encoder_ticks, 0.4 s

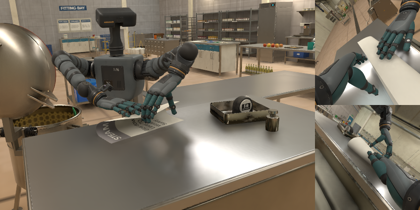R joints 112 -6 -127 69 -144 -16 -93, 477 243 1154, 8 47 -88, 23 85 47, 30, tips 55 104 75, 27 144 96, 5 154 102, -17 145 97, -39 121 88. L joints -56 130 48 41 146 -76 -57, 536 385 1222, -1 -2 -100, -77 64 -1, 96, tips 15 11 124, 21 -104 124, 4 -104 125, -13 -104 122, -28 -102 104. Torso joints 846. Camera 1368 670 1509, -91 -32 -28, -32 95 -4
3319,1976,602,2834,411,1867,985,30,55,104,75,27,144,96,5,154,102,-17,145,97,-39,121,88,1409,3532,2599,2512,3711,1182,1405,96,15,11,124,21,-104,124,4,-104,125,-13,-104,122,-28,-102,104,846

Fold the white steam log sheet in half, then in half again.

3308,1962,599,2807,411,1865,985,30,56,103,75,27,143,96,5,153,102,-17,145,97,-39,122,86,1409,3532,2599,2511,3711,1182,1405,96,15,11,124,21,-104,124,4,-104,125,-13,-104,122,-28,-102,103,846
